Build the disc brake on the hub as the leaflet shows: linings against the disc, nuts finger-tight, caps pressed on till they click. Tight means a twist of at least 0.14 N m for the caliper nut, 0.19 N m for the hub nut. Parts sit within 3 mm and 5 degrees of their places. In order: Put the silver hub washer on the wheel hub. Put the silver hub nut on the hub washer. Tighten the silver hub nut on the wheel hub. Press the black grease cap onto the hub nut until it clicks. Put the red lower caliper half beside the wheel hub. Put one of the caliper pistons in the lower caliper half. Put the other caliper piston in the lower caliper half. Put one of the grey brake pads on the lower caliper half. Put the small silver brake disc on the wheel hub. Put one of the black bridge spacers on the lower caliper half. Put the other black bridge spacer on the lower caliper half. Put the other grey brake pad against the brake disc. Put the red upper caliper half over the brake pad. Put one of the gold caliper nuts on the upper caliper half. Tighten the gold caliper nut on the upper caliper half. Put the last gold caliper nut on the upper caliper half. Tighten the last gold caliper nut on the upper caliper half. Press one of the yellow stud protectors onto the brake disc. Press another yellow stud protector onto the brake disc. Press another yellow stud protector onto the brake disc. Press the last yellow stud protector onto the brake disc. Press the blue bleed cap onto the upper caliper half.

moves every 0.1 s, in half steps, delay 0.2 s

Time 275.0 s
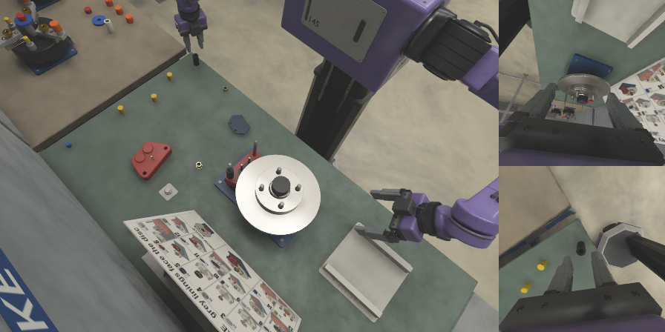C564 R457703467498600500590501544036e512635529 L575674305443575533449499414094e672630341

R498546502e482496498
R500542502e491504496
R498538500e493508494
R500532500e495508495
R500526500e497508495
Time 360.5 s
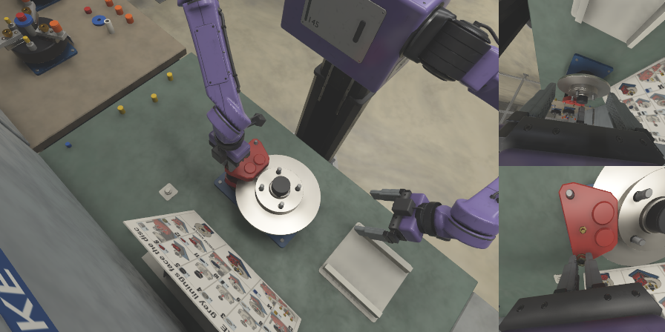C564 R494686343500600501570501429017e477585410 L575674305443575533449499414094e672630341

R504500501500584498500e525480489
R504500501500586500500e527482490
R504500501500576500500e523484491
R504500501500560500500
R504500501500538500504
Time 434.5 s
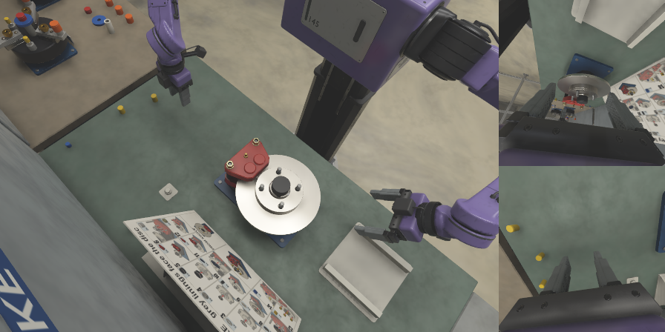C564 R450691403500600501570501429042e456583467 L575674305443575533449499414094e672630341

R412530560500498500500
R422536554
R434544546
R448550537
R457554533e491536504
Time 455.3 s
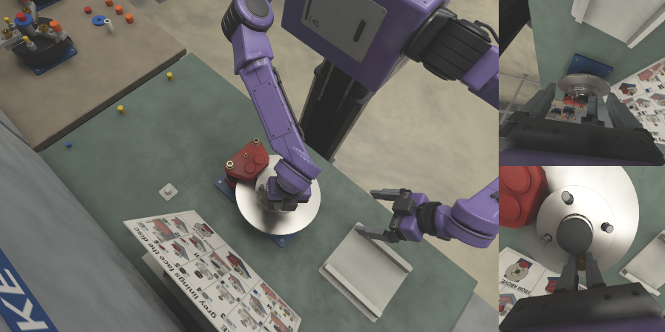C564 R528689316498600500600502502018e502612391 L576674306443575533449499414094e672630342

R500508500
hold
hold
R500510500
hold
R500512500
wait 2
R500512500
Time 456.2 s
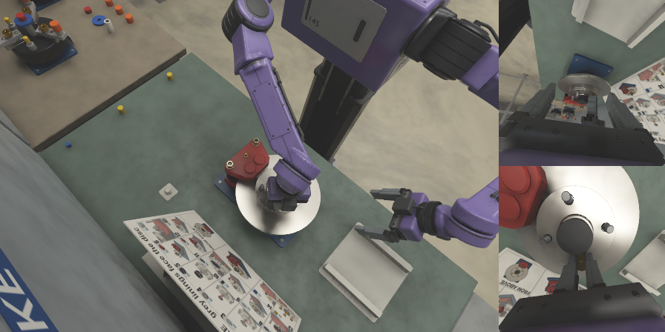C564 R528690316499600501600501502018e502612391 L576674306443575533449499414094e672630342

R500514500
hold
hold
R500516500
R500518500
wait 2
R500514500
R500510500
R500506500
R500504500502500500514
R500502500
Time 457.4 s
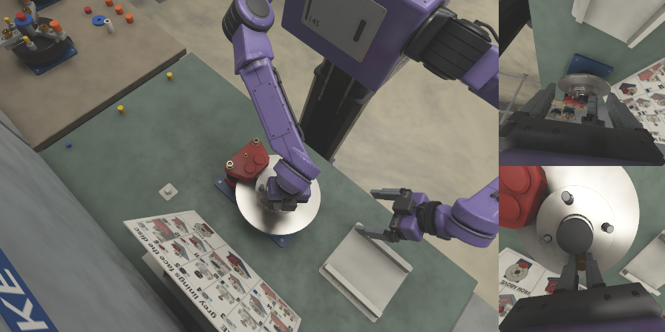C564 R528690316499600501600501502018e502612391 L576674306443575533449499414094e672631342

R500502500500500500500
hold
R500498500
R500490500e496502501
R500482500
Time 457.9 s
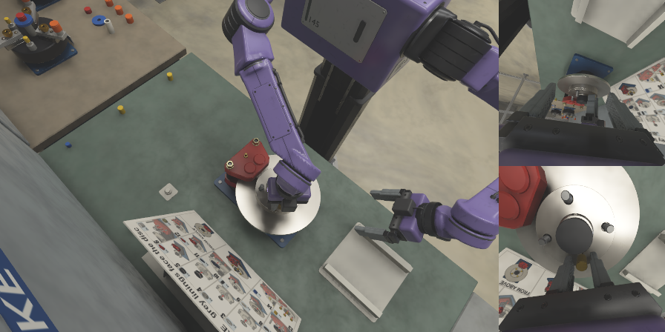C564 R528690316499600501600501501032e502612391 L576674305443575533449499414094e672631342

R500470500500500500505
R500464502500500500504
R498464502
R500470502
R500480500
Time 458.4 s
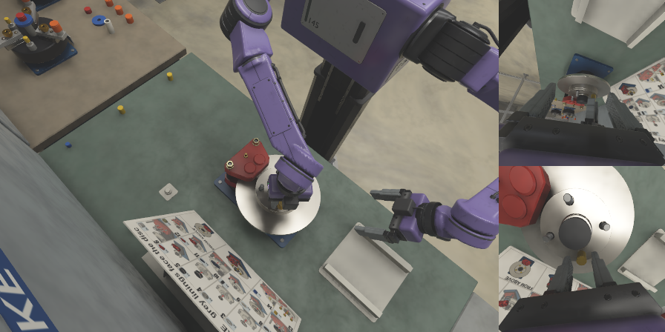C564 R528684316498600501600502502036e501609392 L576674305443575533449499414094e672631342

R500490500
hold
hold
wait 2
R495492505
R490484510500502500505
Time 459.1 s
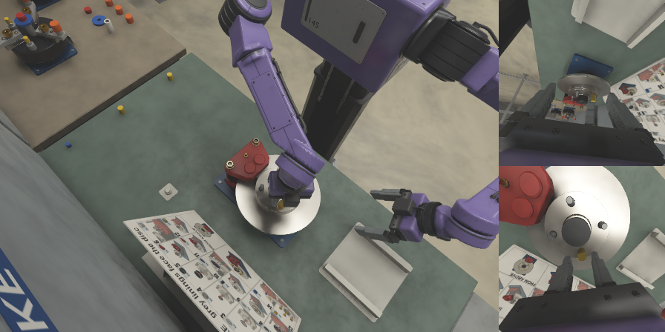C564 R528682316499600501600501502036e500608392 L575674305443575533449499414094e672631342

R477474519500506500500
R463468528500510500500
R443470544500514500500e428464535
R425474557500516500500e415464546
R415484565500518498500e409466555
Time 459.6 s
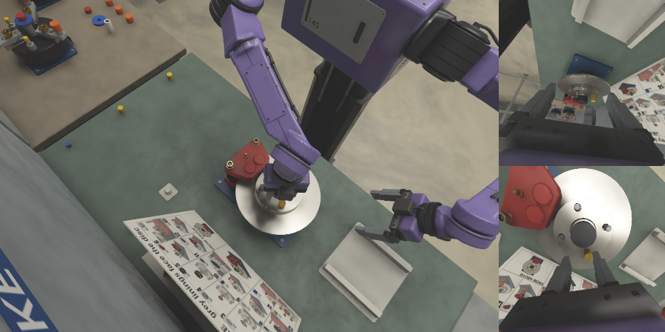C564 R523677320498600501600502497041e493602395 L576674305443575533449499414094e672631342

R410492570502520498503e414468560
R408496571502522498500e420472564
R405500573502522500497e425476567
R406502571502522500500e433480569
R408504569502524500500e439484570
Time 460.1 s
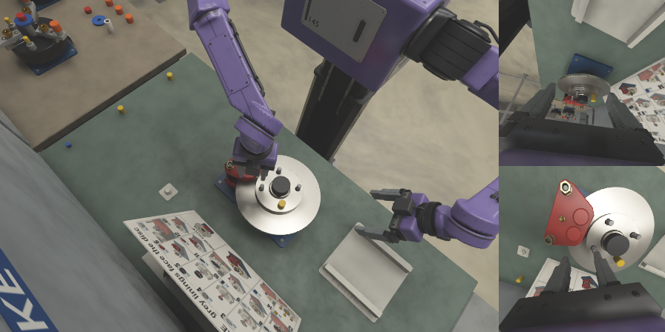C564 R505675334499600501598501483042e475596408 L575674305443575533449499414094e672630342

R406504569502524500500e443486571
R404502568502524500500e446488574
R404504568502522500500e450492575
R404508568500522500500
R405514566500522500500
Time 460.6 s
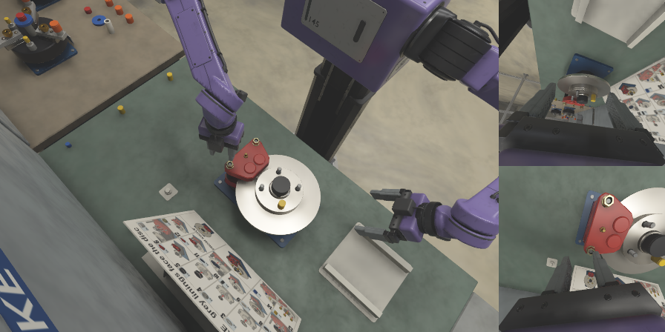C564 R485675349499600501594501466041e463593424 L575674305443575533449499414094e672630342

R405518564500522500500
R406522562502520500500e468512567
R406524560502520500500e471516563
R408524561502520500500e475518562
R408524561500520500500e480516561
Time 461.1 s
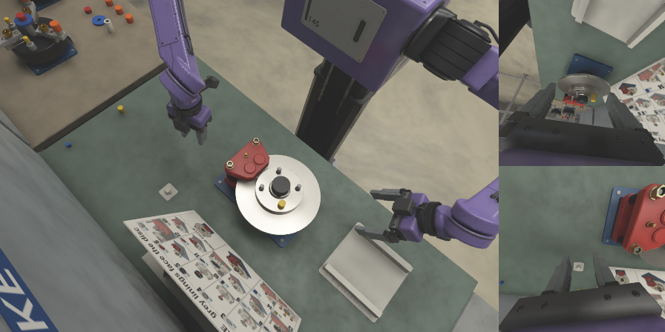C564 R466679362499600501588501452041e456594438 L576674305443575533449499414094e672630342

R410526561500520500500e482518560
R412526562500522500500e485518556
R409526563500522500500e486518552
R406526562500522500500e488518551
R405526564502520500500e491518547
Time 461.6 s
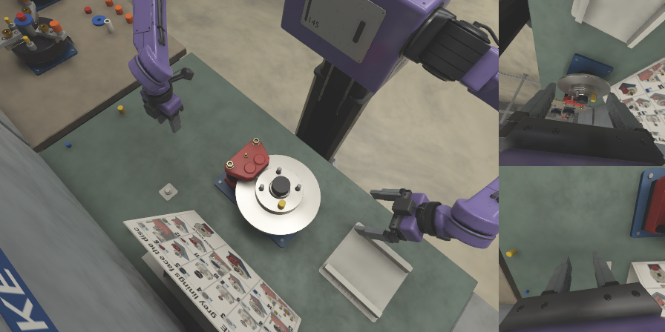C564 R447684375500600501580501439041e452597451 L575674306443575533449499414094e672631342

R406526562502520500500e493520541
R405526564500520500500e493520537
R403526564500522500500e496522534
R403528564500522502500e496522528
R404528560500520502500e496524519
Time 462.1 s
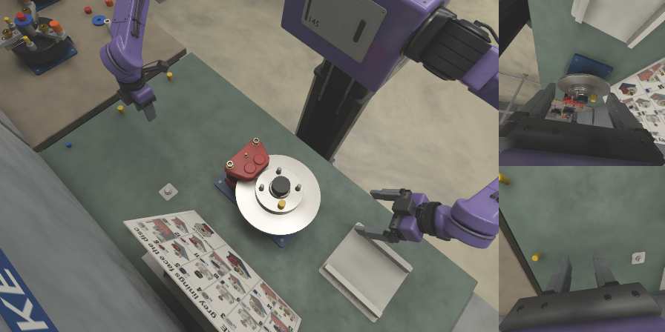C564 R428690388501600502570501428041e450601460 L575674305443575533449499414094e672631342

R408528559500518502500e497524514
R415532558500518500500e498526510
R428536553500514500500e497528503
R438542547500510500500e498528500
R452550540502506502500e497532493
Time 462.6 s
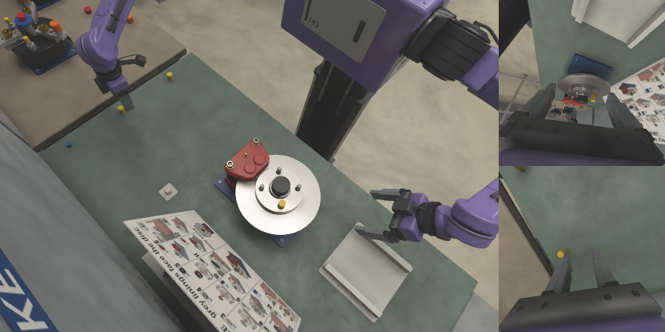C564 R409696400501600501559500420041e450607463 L575674305443575533449499414094e672631342

R462554532
R469554526
R475546521
R482534514
R488522509
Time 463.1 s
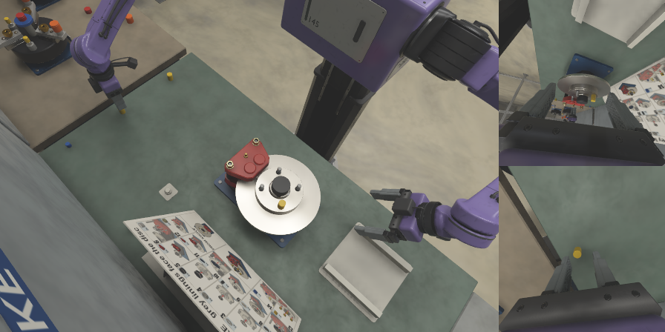C564 R401707407501600502557501418041e450613461 L575674305443575533449499414094e672631342

R493512505
hold
hold
hold
R500502500
R500506500500500500497
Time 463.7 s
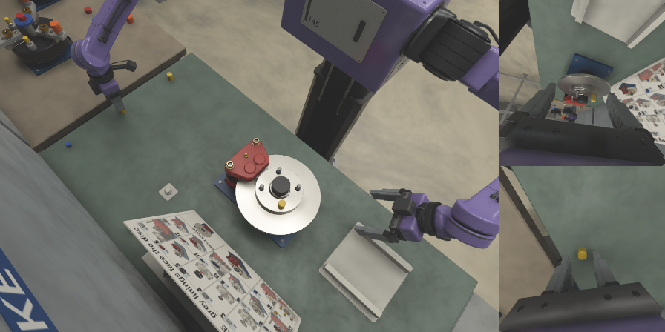C564 R399710408500600502557502418041e450615460 L575674305443575533449499414094e672631342

R500514500500500500507
R500520498500500500490
R500528498
R500534498
R498534500
R498530500
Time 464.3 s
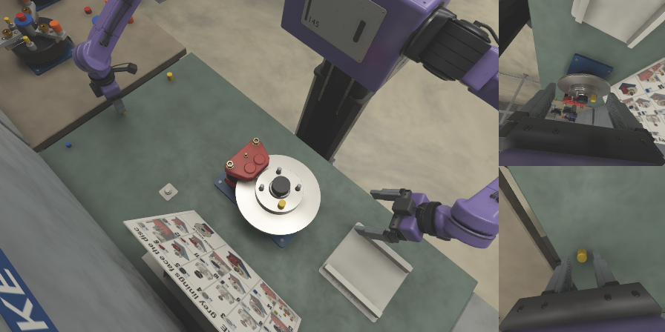C564 R399714408500600502557502418032e450618458 L575674305443575533449499414094e672631342

R498522498
R498514500
hold
R500504500500500500503
hold
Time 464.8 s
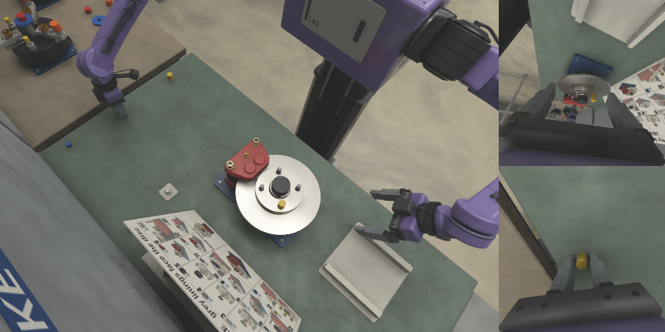C564 R399719408500600502557502418031e451621455 L575674305443575533449499414094e672631342

R500500500500500500466
hold
hold
hold
hold
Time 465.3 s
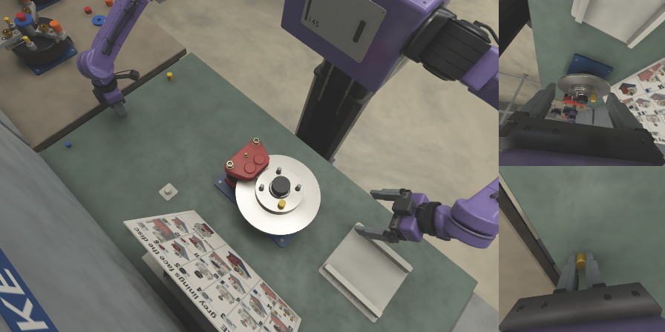C564 R399719408500600502557502418018e451621455 L575674305443575533449499414094e672631342

hold
R500494500
R500488500
R505474497
R512462492500502500500
R526448483500504500500
R541442474500508498500e498460526
R560442462500510498500
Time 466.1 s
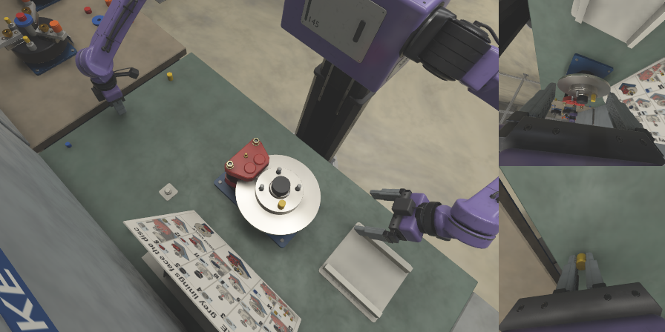C564 R400715407500600502557502418018e450616458 L575674305443575533449499414094e672631341

R574444455500512498500
R583444449500512500500
R588442446500514500500
R590440447500514498500e504458501
R592440449500514498500e505460497
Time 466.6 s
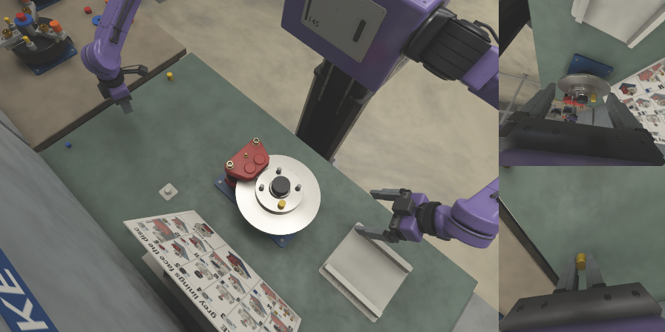C564 R413703398500600502550502414018e450606461 L575674305443575533449499414094e672630341

R589442451500514498500e504462493
R587442450500514498500e506460485
R587444450500514498500e507460479
R587444450500514500500e508460475
R588444448500514500500e511460470
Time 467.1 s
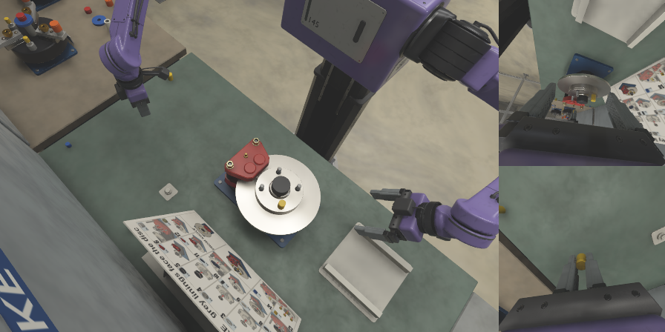C564 R432690387500600502541501409018e451598459 L575674306443575533449499414094e672630341

R590442447500512500500e514458464
R592446447500512498500e516458458
R592452447500514498500e517460453
R594464441500514498500e519466443
R592476437500514500500e523474434
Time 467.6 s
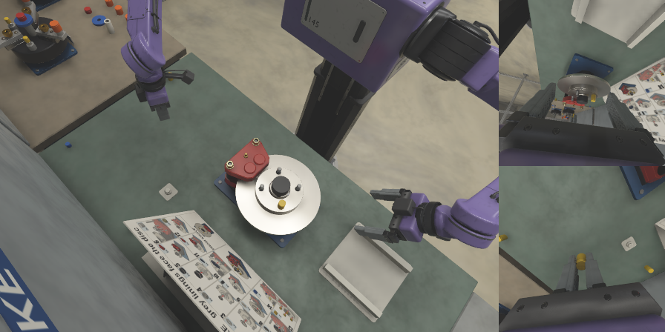C564 R450679376500600502532501405018e454589451 L575674305443575533449499414094e672631341

R595486434500512500500e527478426
R598494432498514500500e530484423
R598498432498514500500e534488422
R596500432498514500500e539492421
R594498431500512500500e543494420
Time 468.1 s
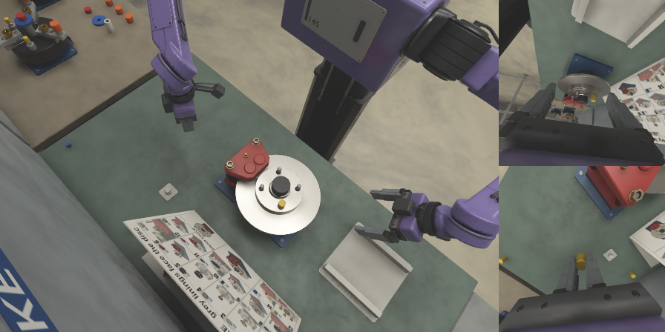C564 R470675362501600502522502403018e460585436 L575674305443575533449499414094e672630341

R592498431500512500500
R592496431498512500500
R594496431498514500500e556502427
R594498431498514500500e557508429
R593502433500514498500e561512430
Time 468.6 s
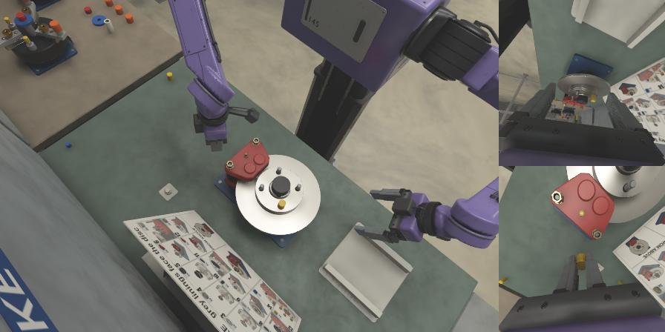C564 R489674348501600502513502401018e470584419 L575674305443575533449499414094e672631341

R591504437498512498500e562514434
R585506442498510500500e561516440
R571512451498508500500e552520451
R555520459498506500500e544526459
R538526468e534528467
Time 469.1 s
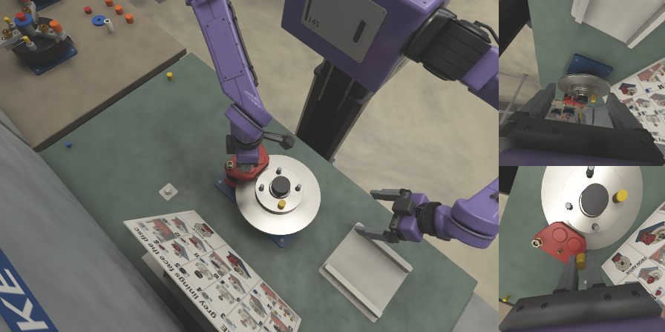C564 R508675334501600502504502400018e483587405 L576674305443575533449499414094e672630341

R526530475e526528475
R519530482e519524480
R514528485e514522483
R510520490500500500500
R504514493
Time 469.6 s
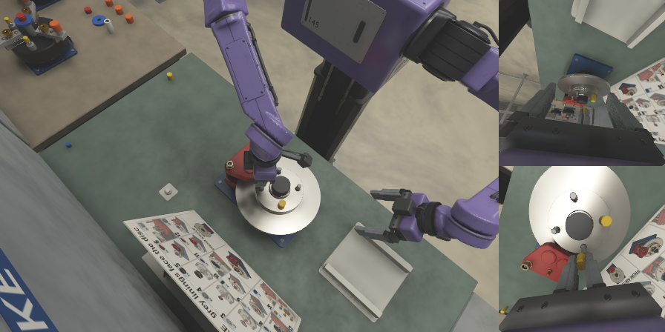C564 R515680328502600501502501400018e488592400 L575674305443575533449499414094e672631342

hold
hold
hold
hold
R500500500
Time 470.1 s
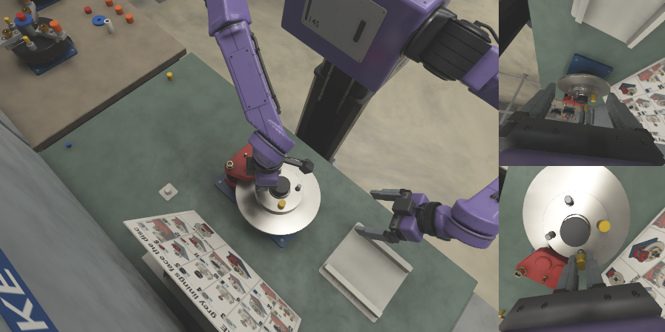C564 R516683326501600501502501400018e489594399 L575674305443575533449499414094e672630342

R500502500
R500506500
R498510502
R498514502
R498516502
R500518502
R500522502
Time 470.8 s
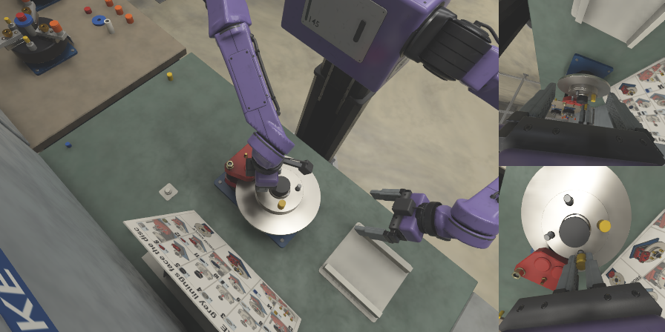C564 R516685326501600501502501400018e489595398 L576674305443575533449499414094e672630342

R500526500
R500524498
hold
R500504500
hold
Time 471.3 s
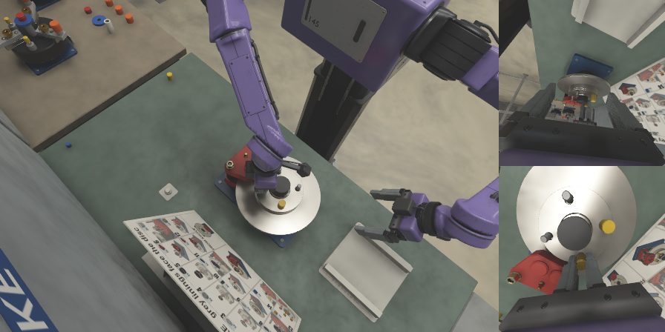C564 R516688327502600502502502400018e490597398 L575674305443575533449499414094e672631342

hold
hold
hold
hold
R500500500
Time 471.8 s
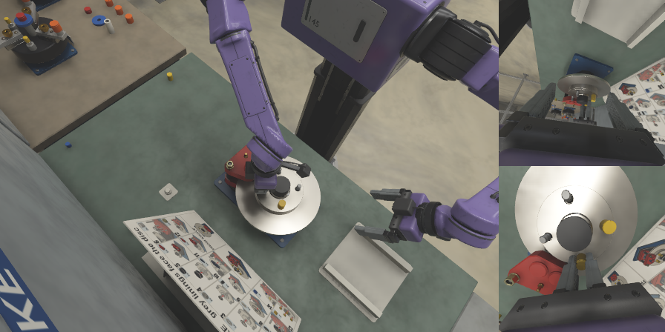C564 R516689327501600501502501400018e490597398 L575674305443575533449499414094e672630342

R500502500
R500504500
R500506500
R500508498
R500510498
R500510498
R500510498
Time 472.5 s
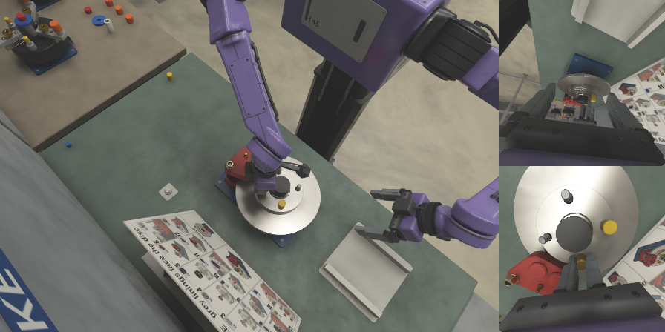C564 R516690327501600502502502400018e490598397 L575674306443575533449499414094e672630342

R500514498
R500518500
R500518500
R500520498
hold
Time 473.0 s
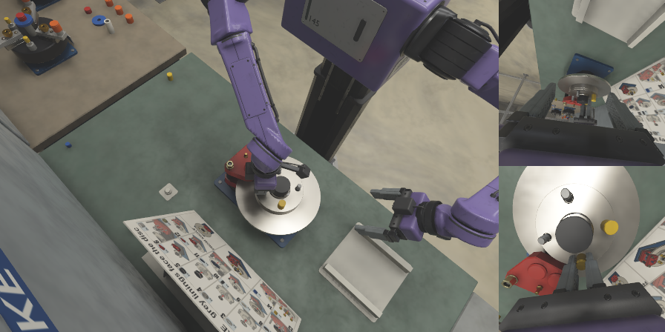C564 R516690327501600501502501400018e490598397 L576674306443575533449499414094e672630342

R500522498
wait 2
R500518498
R500514498
R500510498e496508501
R500506498500500500514
hold
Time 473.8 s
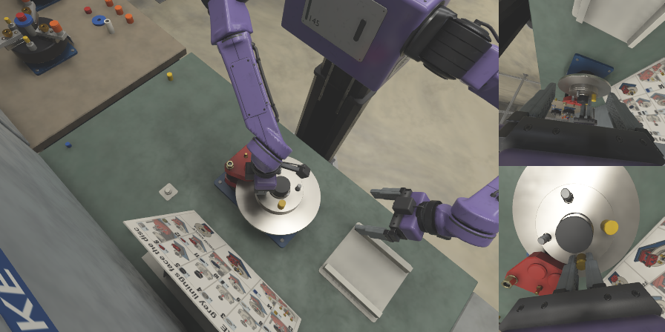C564 R516690327501600501502501400018e490598397 L576674306443575533449499414094e672631342

hold
hold
R502496502
R500490502
R500482500500500500505
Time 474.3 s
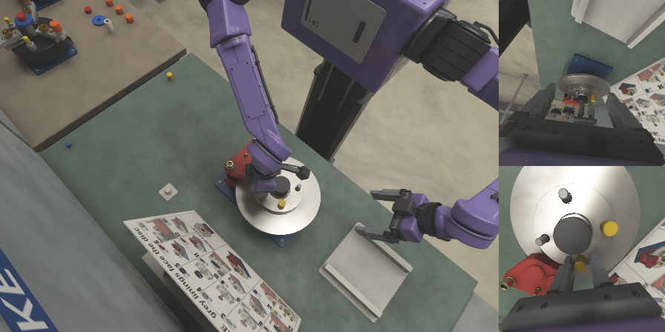C564 R516691327501600501502501400032e490599397 L576674305443575533449499414094e672631342

R498472498
R500464500
R500462500
R500468502
R500480500
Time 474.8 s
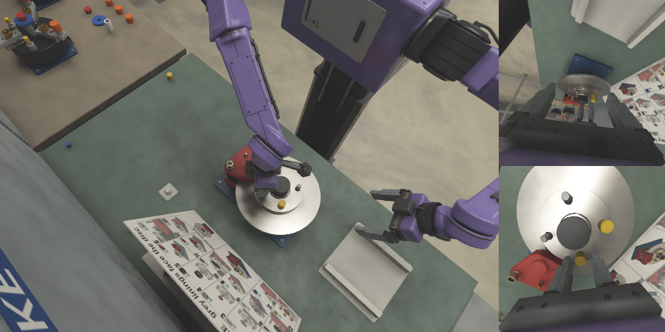C564 R516685326501600501502501400037e490595398 L576674305443575533449499414094e672631342

R498490500
hold
hold
hold
R497492505
R491484512
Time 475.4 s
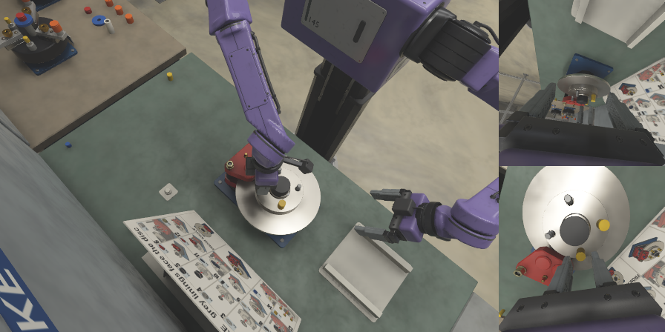C564 R516683326501600501502501400037e490593399 L575674305443575533449499414094e672631342

R482472525500498500500e472476524
R470466540500496500505e459468536
R458466558500494500500e448460549
R448470572500494500500e441456560
R441480587500494500500e437458570
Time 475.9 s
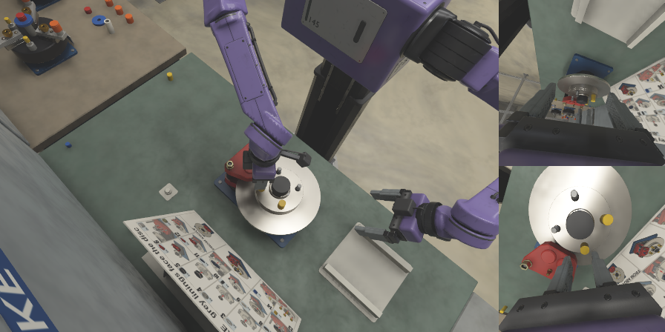C564 R513678331501600501503501400042e484588404 L576674305443575533449499414094e672631342

R437490594502494500500e437464576
R436498598502494498500e438470580
R436502598502494498500e442476583
R436504598502494500500e445482586
R436506598502494500500e449486589
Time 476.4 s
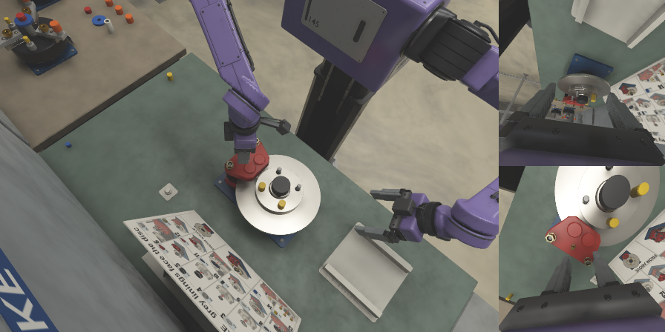C564 R500675349501600501507501400042e471580420 L576674305443575533449499414094e672631342

R436508600502494500500e452492592
R436510600502494500500e456496594
R436518598502494500500e460504595
R435524596502494500500e463510596
R436530598502494500500e467516597
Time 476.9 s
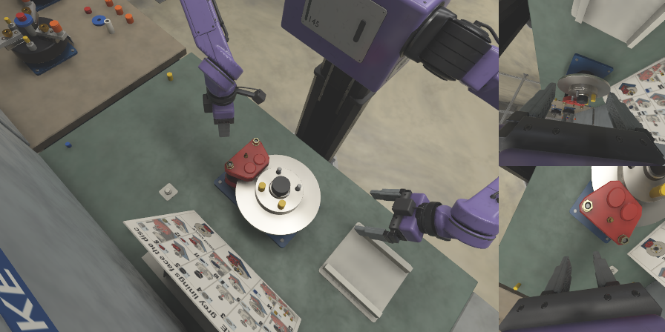C564 R487676370501600501512501401042e461579440 L575674305443575533449499414094e672630342

R438530601502494500500e472520602
R440530601502494500500
R440530599500494500500
R440526601500494500500e490532613
R437524603e497540620
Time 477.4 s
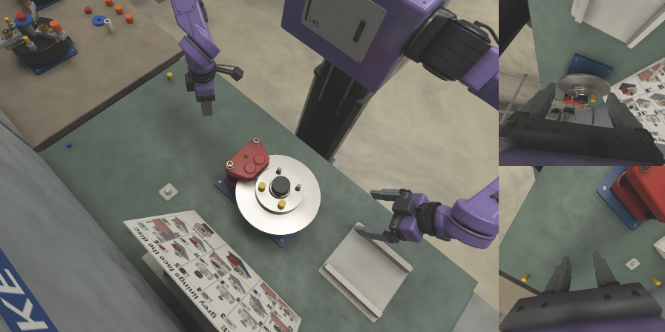C564 R474682390501600501516501401042e456583461 L575674305443575533449499414094e672631342

R437526603502494500500e505548620
R436528598e512554618
R437528596502494500500e521562616
R437526596502494500500e531574616
R436528598e544598621
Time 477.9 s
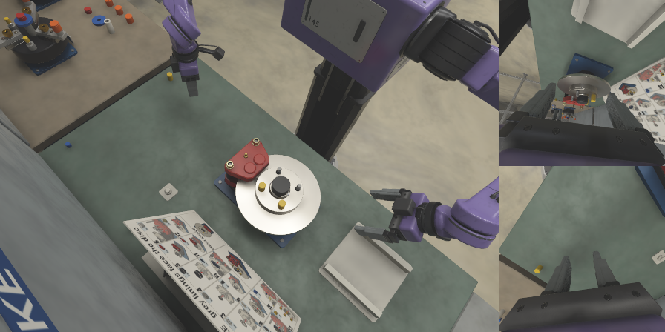C564 R461687411501600500520500402042e457593487 L575674306443575533449499414094e672631342

R436530598502494500500
R439534595e584674610
R442538589502494500500e588664582
R448544582e575620550
R453550571e553572529
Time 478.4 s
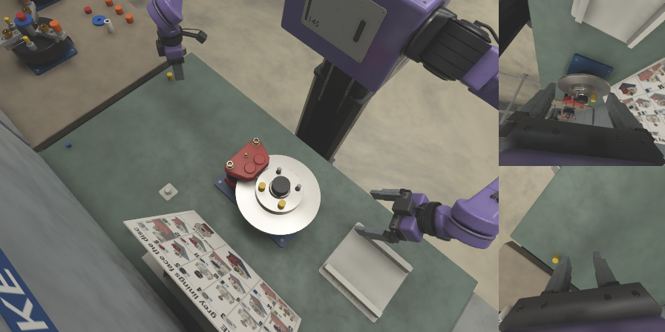C564 R448693430501600500524499403042e471622511 L575674306443575533449499414094e672630341

R458554556e532540513
R463556543e517524506
R468554532e508516500
R471548526e505514497
R479536520
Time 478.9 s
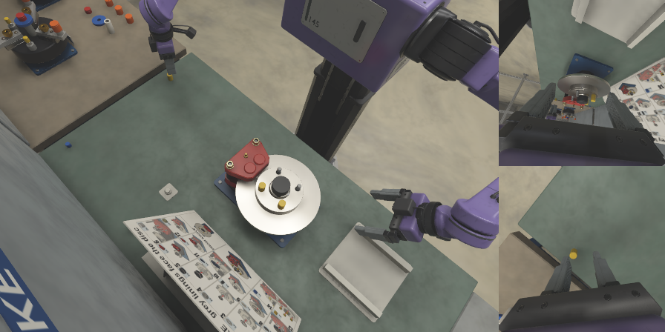C564 R440703443501600501525501403042e478632515 L576674305443575533449499414094e672631342

R489524514
R494514507
hold
hold
R500500500
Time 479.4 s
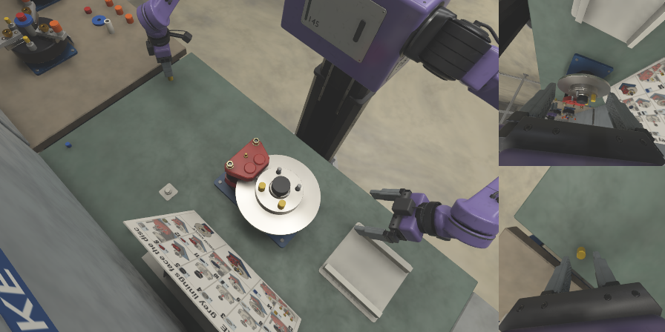C564 R436710446501600501525501403042e479634514 L575674305443575533449499414094e672630342

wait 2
R500502500
R500508500500500500496
R500514500
R500520500500498500496
R500528500e499512494
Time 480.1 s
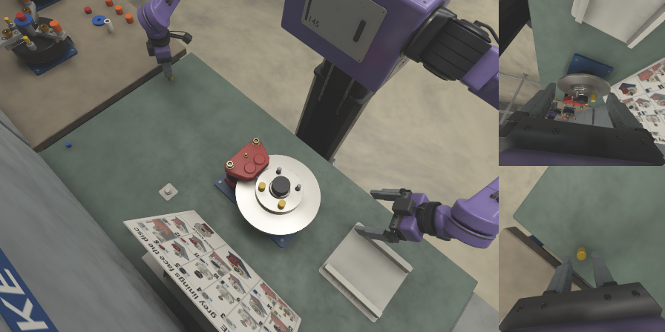C564 R436711446501600501525501403038e479634514 L575674305443575533449499414094e672630342

R498532500500500500497e500516492
R500534500
R498530500
R500522500
R502514500
